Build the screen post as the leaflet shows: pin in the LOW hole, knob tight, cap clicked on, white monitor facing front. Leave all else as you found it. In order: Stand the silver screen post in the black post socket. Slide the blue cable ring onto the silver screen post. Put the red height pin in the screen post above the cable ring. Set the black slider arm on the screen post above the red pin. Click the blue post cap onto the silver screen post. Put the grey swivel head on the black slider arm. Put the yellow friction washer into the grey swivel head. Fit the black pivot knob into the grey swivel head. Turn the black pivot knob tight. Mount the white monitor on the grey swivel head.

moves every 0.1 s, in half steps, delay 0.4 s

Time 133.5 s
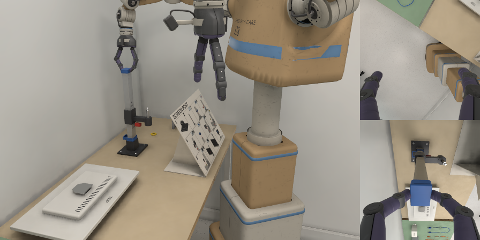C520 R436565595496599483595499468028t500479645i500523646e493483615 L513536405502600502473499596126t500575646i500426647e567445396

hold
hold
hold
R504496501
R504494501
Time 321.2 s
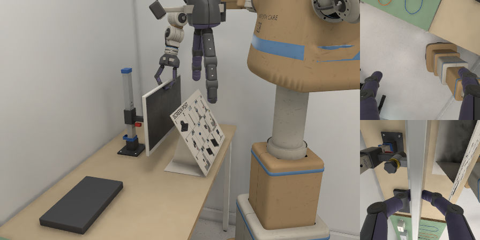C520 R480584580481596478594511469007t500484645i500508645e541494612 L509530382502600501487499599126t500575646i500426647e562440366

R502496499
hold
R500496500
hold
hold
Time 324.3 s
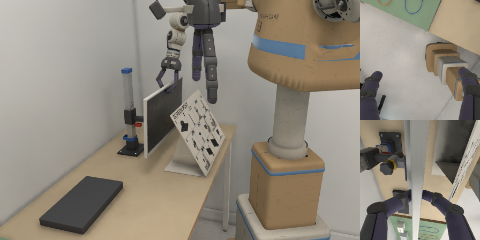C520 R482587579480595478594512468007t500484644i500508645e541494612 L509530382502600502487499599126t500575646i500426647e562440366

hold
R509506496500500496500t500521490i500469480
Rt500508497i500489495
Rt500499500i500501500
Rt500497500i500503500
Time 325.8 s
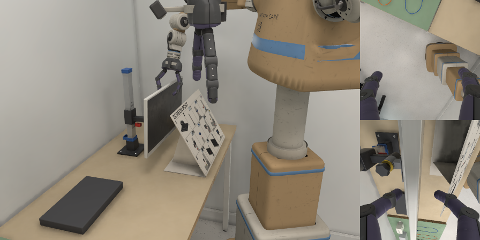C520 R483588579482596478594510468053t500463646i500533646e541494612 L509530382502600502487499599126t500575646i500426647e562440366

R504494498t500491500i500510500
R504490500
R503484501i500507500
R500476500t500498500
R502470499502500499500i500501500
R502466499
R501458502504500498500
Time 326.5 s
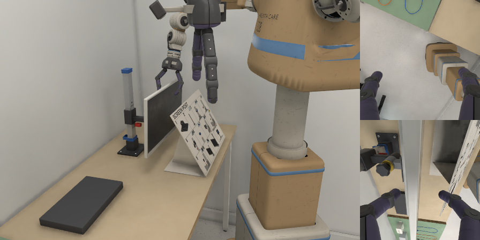C520 R483587579482596478594510468067t500457646i500541647e541494612 L509530382502600502487499599126t500575646i500426647e562440366

R503456501503500497500
R503454501
R503454501501500497500
R501456502
R501464502503500497500
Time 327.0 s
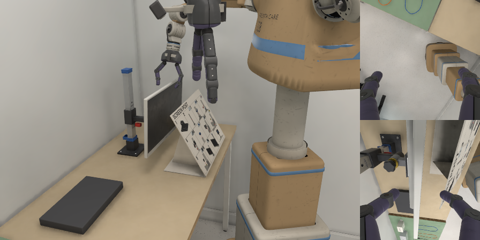C520 R483579580483596479594510468069t500456646i500543647e543492613 L509530382502600502487499599126t500575646i500426647e562440366

R502470504
R502476504
R503482501
R504488498
hold
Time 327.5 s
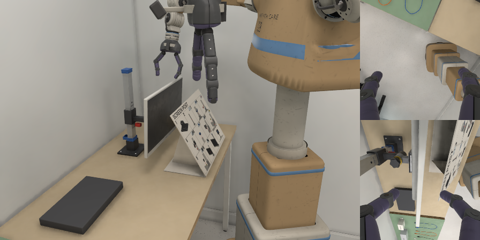C520 R483568581485597481594508468069t500456646i500543647e543489613 L509530382502600501487499599126t500575646i500426647e562440366

hold
R506494493
R509494490
R513492485501500502500
R519490478
R525488467499500503500
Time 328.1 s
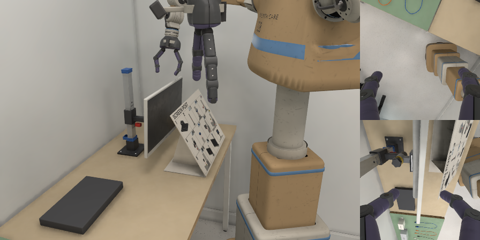C520 R483566581485597481594508468069t500456646i500543647e543488613 L509530382502600502487499599126t500575646i500426647e562440366

R529488457
R533486452499500503500
R536484449498500505500
R536486453
R532488459499498503500
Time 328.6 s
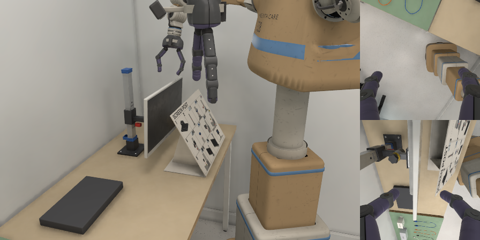C520 R486564576484597481594509468069t500456646i500543647e545489614 L509530382502600501487499599126t500575646i500426647e562440366

R525490467
R519490474498500501500
R514492483
R510494489498500501500
R506496495
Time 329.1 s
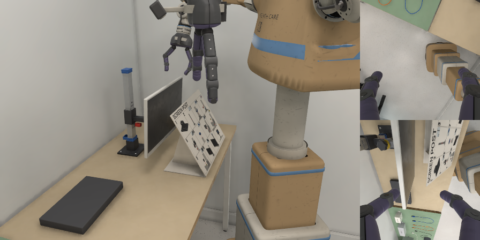C520 R495561564480596481594513468069t500456646i500543647e546489615 L509530382502600502487499599126t500575646i500426647e562440366

hold
hold
hold
hold
hold
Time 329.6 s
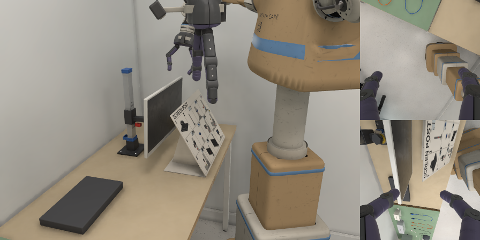C520 R497560560479596480594513468069t500456646i500543647e546488614 L509530382502600502487499599126t500575646i500426647e562440366

hold
hold
hold
hold
hold
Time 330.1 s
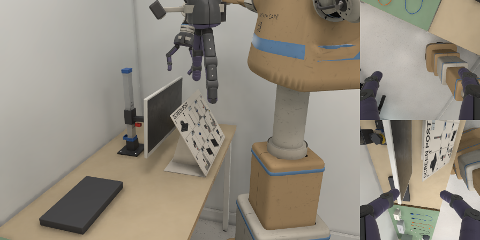C520 R498560560480596479594513468069t500456646i500543647e546488614 L509530382502600502487499599126t500575646i500426647e562440366

hold
hold
hold
hold
hold
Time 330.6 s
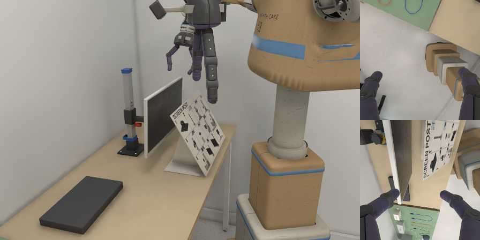C520 R498560560480596479594513468069t500456646i500543647e546488614 L509530382502600502487499599126t500575646i500426647e562440366

done
